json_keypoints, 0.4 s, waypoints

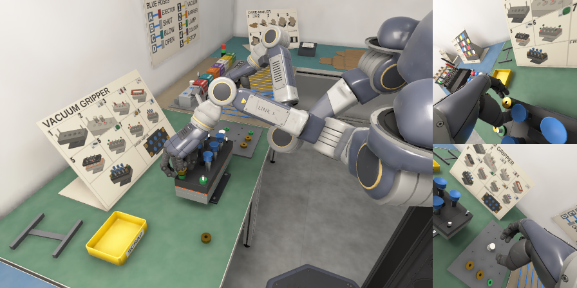R 490 -248 993, 1 0 -100, 98 21 1, 32, tips 15 23 124, 24 70 125, 7 70 126, -10 40 66, -21 39 60. L 515 95 939, 0 0 -100, -64 -77 0, 35, tips 15 -22 124, 24 -72 125, 7 -72 125, -10 -40 62, -22 -40 56. Base. Camera 210 572 1411, 32 -75 -57, -92 -40 0
{"right": {"points": [489.3, -248.5, 1113.1, 464.3, -253.7, 993.0, 515.6, -242.9, 993.3], "thumb": [15.3, 22.9, 124.3], "index": [23.7, 70.3, 125.0], "middle": [6.8, 70.4, 125.6], "ring": [-10.0, 40.1, 65.8], "little": [-21.2, 38.8, 59.8]}, "left": {"points": [515.0, 95.4, 1058.9, 497.4, 74.1, 938.9, 533.0, 116.5, 938.9], "thumb": [15.0, -21.6, 124.1], "index": [23.9, -72.0, 125.3], "middle": [6.7, -71.9, 125.2], "ring": [-9.7, -40.0, 62.2], "little": [-21.8, -40.0, 55.6]}, "base": [0.0, 0.0, 0.000]}

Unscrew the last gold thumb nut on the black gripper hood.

{"right": {"points": [489.9, -247.9, 1113.1, 465.2, -253.2, 992.9, 515.8, -242.6, 993.2], "thumb": [14.6, 23.7, 124.3], "middle": [6.8, 70.5, 125.6], "ring": [-10.0, 40.1, 65.5], "little": [-21.1, 38.8, 59.9]}, "left": {"points": [514.9, 94.9, 1058.0, 488.4, 85.0, 938.1, 540.6, 104.9, 937.9], "thumb": [14.9, -21.2, 124.5], "index": [23.6, -72.2, 125.3], "middle": [6.6, -71.5, 125.4], "ring": [-9.7, -40.0, 65.6], "little": [-20.9, -39.0, 58.8]}, "base": [-0.1, -0.1, 0.000]}
